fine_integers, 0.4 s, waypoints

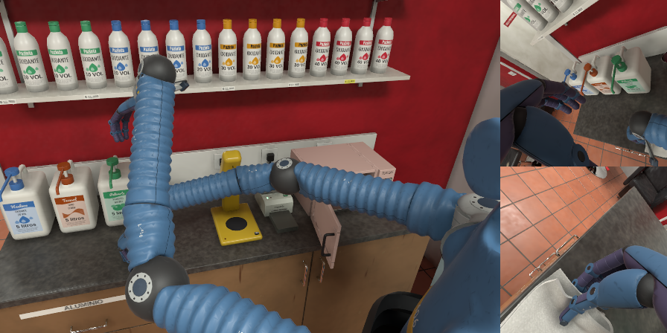R 962 -66 880, -15 -17 -97, 63 74 -23, 8, tips 15 19 144, 23 42 142, 7 42 142, -11 42 137. L 873 -70 1376, 0 0 -100, -100 0 0, 116, tips 15 27 139, 23 -111 142, 6 -111 142, -10 -112 137. Camera 176 569 1821, 42 -76 -50, -87 -49 3
96192,-6604,87974,-10493,-28607,3289,788,1467,1939,14446,2349,4206,14213,653,4247,14227,-1052,4194,13740,87350,-6950,137617,-22221,22207,-33,11620,1518,2681,13882,2303,-11090,14217,603,-11087,14208,-1047,-11157,13744

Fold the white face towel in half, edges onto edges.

95952,-6817,88780,-10517,-28681,2988,0,1555,3061,14548,2151,3661,13983,545,3905,14083,-1051,4233,13738,87380,-6941,137603,-22219,22205,-27,11620,1519,2680,13883,2303,-11090,14217,603,-11087,14208,-1047,-11157,13744
